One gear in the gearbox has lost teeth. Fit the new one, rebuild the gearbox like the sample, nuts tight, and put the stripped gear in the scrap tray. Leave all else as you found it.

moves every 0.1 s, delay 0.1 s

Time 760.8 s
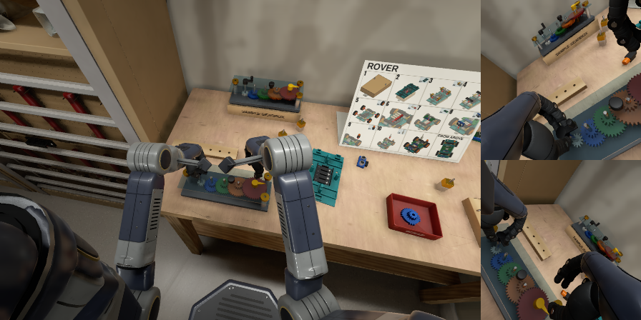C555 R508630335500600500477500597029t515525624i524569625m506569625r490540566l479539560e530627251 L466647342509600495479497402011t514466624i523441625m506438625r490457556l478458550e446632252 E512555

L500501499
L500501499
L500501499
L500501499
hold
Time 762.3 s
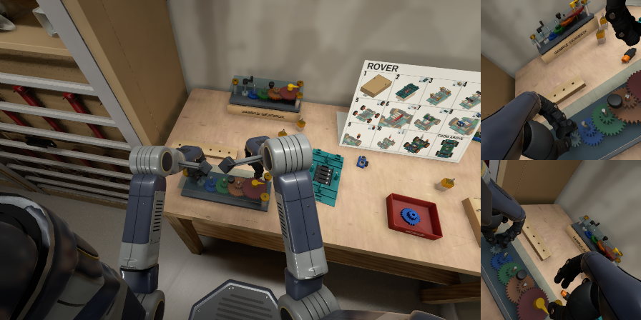C555 R508630335500600500477500597029t515525624i524569625m506569625r490540566l479539560e530627252 L466649342509600495479497402011t514466624i523441625m506439625r490457556l478458550e448632251 E512555

hold
Lt502481493i499508496m500509496
L500500499t503480492i498509496
L500501499t503478492i498510496m500511496
L501502499
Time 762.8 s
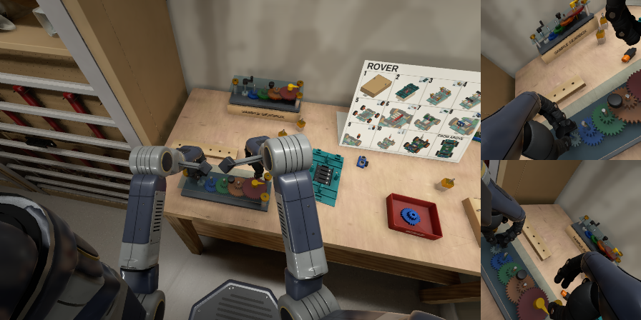C555 R508630335500600500477500597029t515525624i524569625m506569625r490540566l479539560e530627252 L466650342509600495479497402010t515465623i523442624m506439625r490457556l478458550e449632251 E512555

L500502499i498511496m500512495
L500503499t502477491i498512496
L500504499t503475489i498513495m499514494
Lt503472488i498514495m498514494
L500504499
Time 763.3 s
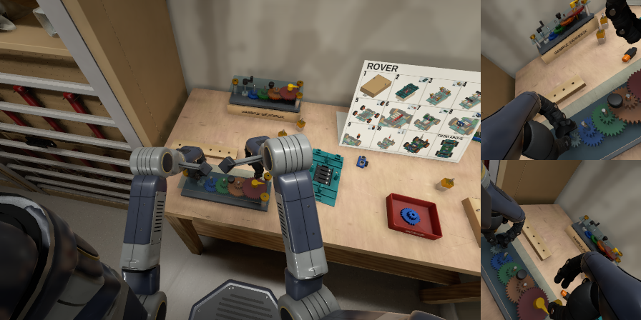C555 R508630335500600500477500597029t515525624i524569625m506569625r490540566l479539560e530627252 L466650343509600496479498402009t515465624i523443624m506439625r490457556l478458550e449632250 E512555

Lt503474489i498512495
Lt502476490i498511496
Lt502478491i498509496m501511495
Lt501481493i498508497m501510496
L500504498t501482493i498507497m501509496
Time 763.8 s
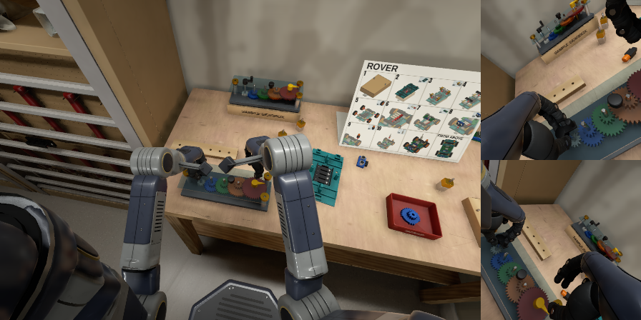C555 R508630335500600500477500597029t515525624i524569625m506569625r490540566l479539560e530627252 L466650343509600496479498402009t516465624i523443624m506439624r490457556l478458550e449632251 E512555

L500505498m500509497
L500506498t500483494
L500507497t501479492i498509497m499511496
Lt501475490i498510496m499513495
Lt501475489m499514494
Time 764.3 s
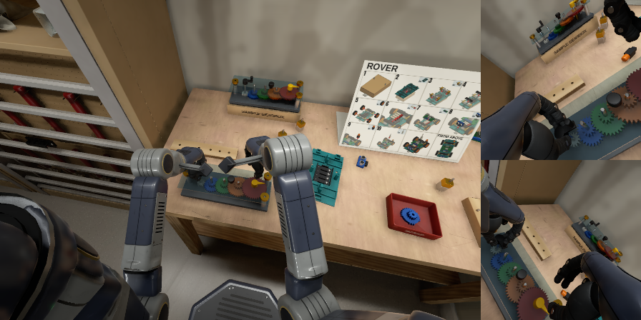C555 R508630335500600500477500597029t515525624i524569625m506569625r490540566l479539560e530627252 L466651343509600496479498402008t516464623i523444624m506439624r490457556l478458550e451632250 E512555

hold
Lt501476490
Lt501481493i499507498m499510496
L500503499t500494498i500502499m500504499
L500501499t500501500i500499500m500499500
Lt500502500i500498500m500498500
L500501498t500503500i500497500m500497500
L500498498t500503500i500496500m500496500
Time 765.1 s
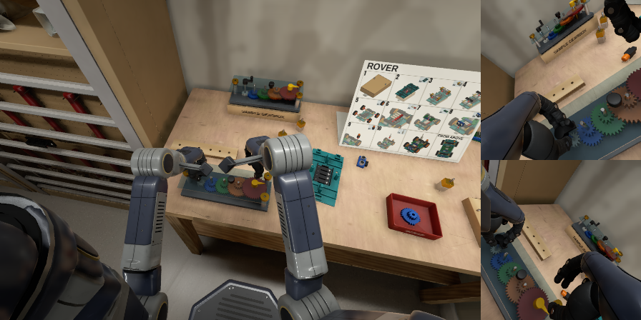C555 R508630335500600500477500597029t515525624i524569625m506569625r491540566l479539560e530627252 L466651342509600496479498402012t516467624i523442624m506437624r490457556l478458550e450632250 E512555

L500495499500500501500t499509500i500489501m500492501r500502504l501502504
L500492499501500502500t499509500i500490501r500501504l500501504
L500490499502500503500i500492501r500501504l500502505
L501489499502500503500r500501505l500501505
L501489498501501503500i500498500r500501505
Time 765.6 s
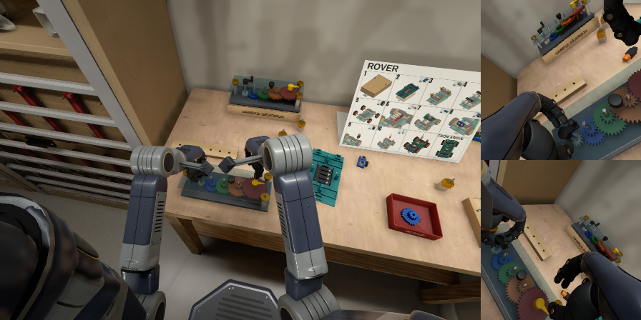C555 R508630335500600500477500597029t515525624i524569625m506569625r490540566l479539560e530627252 L466647342505600497479498402032t515477624i523431625m506429625r490458560l478460555e448632251 E512555

L501489499501501503500r500501505l501501503
L501490500502500503500
L500493499l500500501
L501495499501500501500e492499504
L501496499
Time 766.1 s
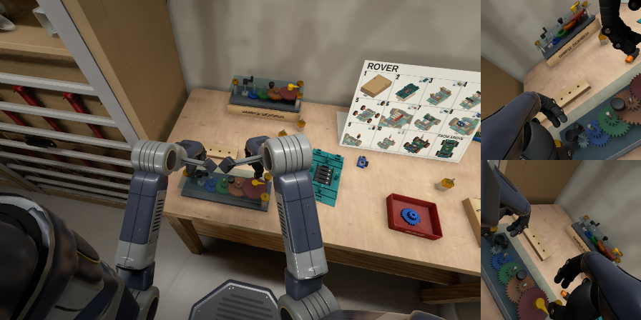C555 R508630335500600500477500597029t515525624i524569625m506569625r490540566l479539560e530627251 L466642343501600500479500402033t515477624i523429625m506429625r490459566l479461559e443632254 E512555

hold
hold
hold
R505499496t500490500i500509500m501510500 L499496498500501500500t500510500i500490500m500491500
R510498494t500485500i500515500m501515500 L497492498t500513500i500487500m500487500
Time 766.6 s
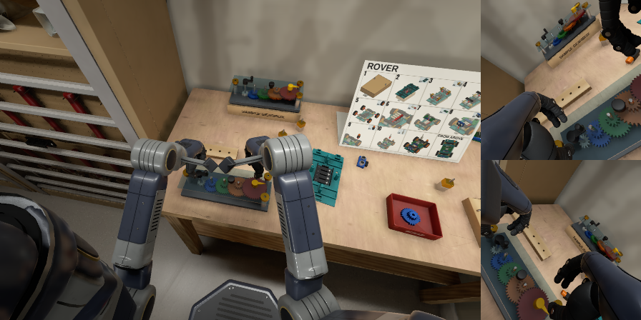C555 R509630335500600500477500597033t515523624i524571625m506571625r490540566l479539560e531627251 L466641343500600500478500402037t515479624i523427625m506427625r490459566l479461559e442632255 E512555

R514496491500501500500 L495487498500502501500
R517495488500502500500i500507500m500507500 L494483498500503500500
R520494486t500497500 L493482498500503500500m500498500
R521494486500501500500e504503493 L491482498500503500500
R521494487500502500500 L484485497500505500500
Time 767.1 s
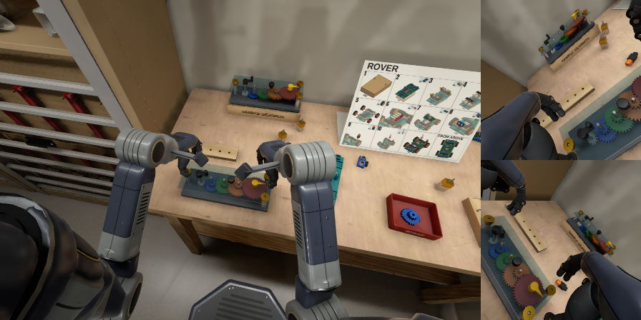C555 R519627329500600500480500598060t515509624i524584625m507584625r490540566l479539560e534629248 L462633342500600500473500404059t515490624i523416625m506416625r490459566l479461559e433630261 E512555

R521494487 L476490496500506500500
R521494486500501500500 L472492495500507500500
R521495486500502500500 L472492495500507500500
R522495486 L472492495500507500500
R522494485499501500500 L471493495500507500500
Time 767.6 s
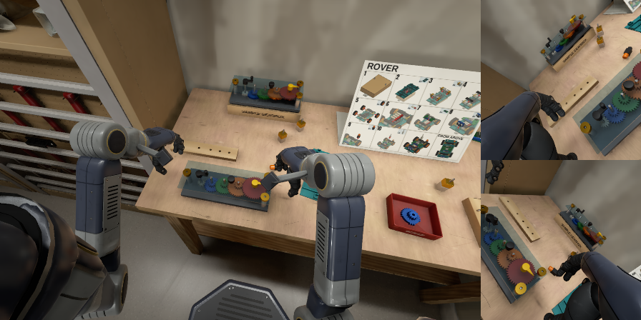C555 R530624322500600501483499598060t515509624i524584625m507584625r490540566l479539560e538630245 L447628340500600500461500408059t515490624i523416625m506416625r490459566l479461559e428629261 E512555

R522493485500502500500 L471493495500507500500e481493501
R521493485 L473492495500507500500
R520494486499501499500 L475492496500506500500
R518494488499501499500 L477493496500506500500
R515495491500501500500 L481495496500505500500
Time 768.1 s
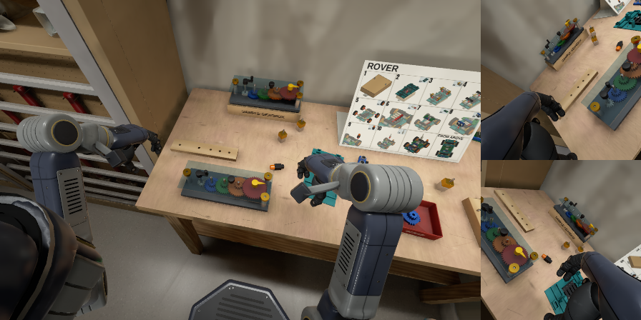C555 R541620314501600500485500599060t515509624i524584625m507584625r490540566l479539560e541631244 L432624338500600500449500414059t515490624i523416625m506416625r490459566l479461559e419625262 E512555

R512497493 L486497497500503500500
L492498498
R502499498
hold
hold
hold
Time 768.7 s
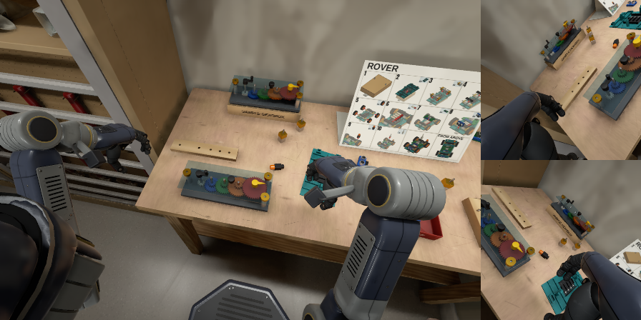C555 R544620313500600500486500599060t515509624i524584625m507584625r490540566l479539560e541631244 L428623338500600500447500415059t515490624i523416625m506416625r490459566l479461559e417624262 E512555

hold
L501499499500501500500
hold
hold
hold
hold
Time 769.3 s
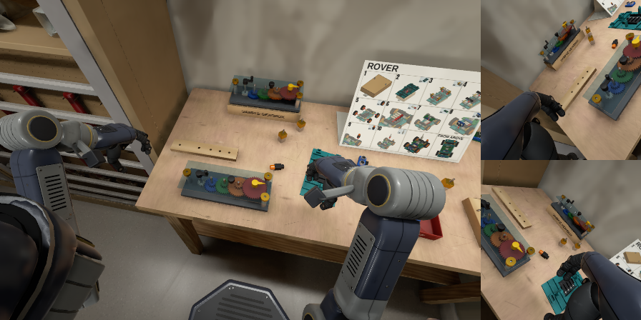C555 R544620313500600500486500599060t515509624i524584625m507584625r490540566l479539560e541631244 L428623338500600500446500416059t515490624i523416625m506416625r490459566l479461559e416624262 E512555

hold
hold
hold
hold
hold
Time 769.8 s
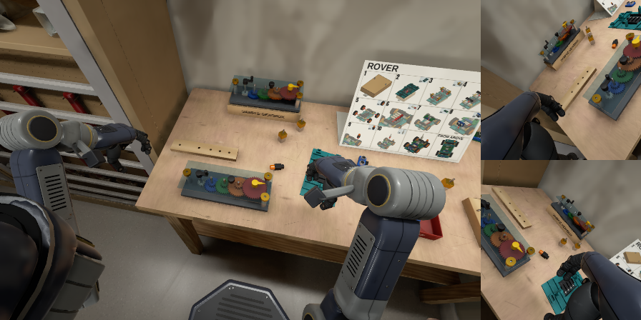C555 R544620313500600500486500599060t515509624i524584625m507584625r490540566l479539560e541631244 L428623338500600500446500416059t515490624i523416625m506416625r490459566l479461559e416624262 E512555

done
